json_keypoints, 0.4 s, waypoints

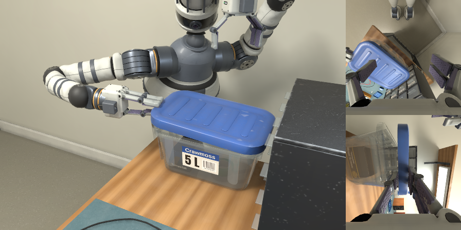R 377 -240 173, 57 82 -3, 6 -1 100, 22. L 343 11 313, 0 0 -100, 0 100 0, 120. Camera 1098 -434 511, -85 29 -44, 32 95 0
{"right": {"points": [308.3, -338.4, 176.1, 375.7, -239.8, 151.9, 378.2, -240.3, 194.3]}, "left": {"points": [343.1, 10.9, 433.1, 343.3, 80.8, 313.0, 343.2, -59.2, 313.2]}}

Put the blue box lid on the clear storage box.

{"right": {"points": [303.9, -332.9, 168.8, 370.9, -234.2, 152.5, 372.2, -233.8, 172.5]}, "left": {"points": [343.1, 10.9, 433.1, 343.4, 80.7, 313.0, 343.3, -59.3, 313.2]}}
